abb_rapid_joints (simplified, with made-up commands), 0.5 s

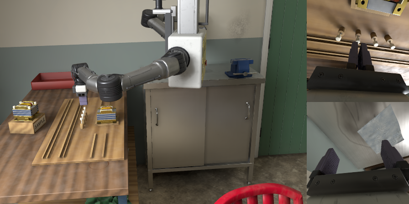R joints 115 29 70 119 67 86 29, 48 -622 283, 0 0 -100, 0 100 0, 94. L joints 77 54 -79 105 83 -93 66, 513 294 116, 0 0 -100, -28 96 0, 6. Torso joints 306. Base. Camera -196 1794 703, 20 -92 -35, -98 -21 -2
T_ROB_R: MoveAbsJ [115.1,28.9,69.6,119.3,67.3,85.8,28.8], v10, fine, tool0;
T_ROB_R: g_MoveTo 94.0;
T_ROB_L: MoveAbsJ [77.4,54.4,-78.9,104.7,83.4,-92.5,66.0], v10, fine, tool0;
T_ROB_L: g_MoveTo 5.6;
Set_torso [306.4];
Set_base [0.0,0.0,0.0];

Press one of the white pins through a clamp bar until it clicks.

T_ROB_L: MoveAbsJ [76.8,53.3,-79.1,100.4,82.3,-91.6,62.7], v50, fine, tool0;
T_ROB_L: g_MoveTo 7.8;
Set_base [0.1,0.0,0.0];
